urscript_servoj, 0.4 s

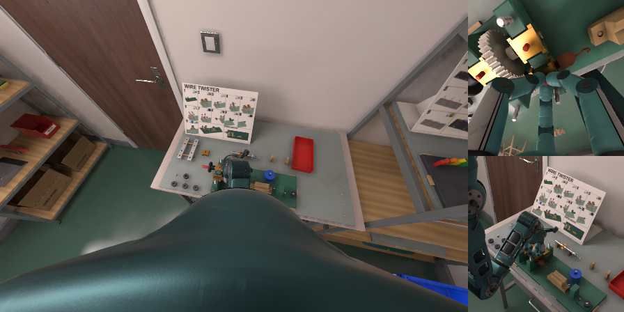R joints -1 -6 131 14 -86 162, 378 29 116, 0 0 -100, -92 -39 0, 2, tips 0 -9 152, 8 5 151, -8 4 151. Torso joints 739. Base. Camera 97 4 817, 50 3 -87, 7 -100 0
servoj([-0.0101, -0.1133, 2.2788, 0.2431, -1.5084, 2.8192])
rq_move(252)
set_thumb([0.000, -0.009, 0.152])
set_index([0.008, 0.005, 0.151])
set_middle([-0.008, 0.004, 0.151])
set_torso([0.739])
set_base([0.000, 0.000, 0.0000])

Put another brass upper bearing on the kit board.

servoj([-0.0102, -0.0921, 2.3091, 0.2427, -1.5583, 2.8318])
rq_move(255)
set_thumb([0.000, 0.002, 0.145])
set_index([-0.006, -0.003, 0.143])
set_middle([0.006, -0.004, 0.142])
set_base([0.000, 0.000, -0.0002])
